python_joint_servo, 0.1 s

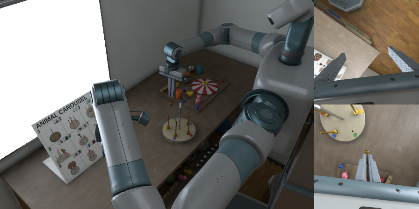R joints 71 41 -81 110 -105 92 -21, 563 -200 899, 1 0 -100, 100 -4 1, 4. L joints 106 86 -79 125 107 -111 75, 384 481 1154, 0 0 -100, -55 83 0, 128. Torso joints 746. Base. Camera 19 877 1818, 39 -67 -63, -86 -50 -1
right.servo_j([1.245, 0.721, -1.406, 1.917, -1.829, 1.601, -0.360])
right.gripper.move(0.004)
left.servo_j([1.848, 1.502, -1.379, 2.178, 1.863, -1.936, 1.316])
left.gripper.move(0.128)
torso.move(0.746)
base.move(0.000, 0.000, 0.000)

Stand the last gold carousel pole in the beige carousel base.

right.servo_j([1.224, 0.650, -1.418, 2.043, -1.845, 1.639, -0.170])
right.gripper.move(0.000)
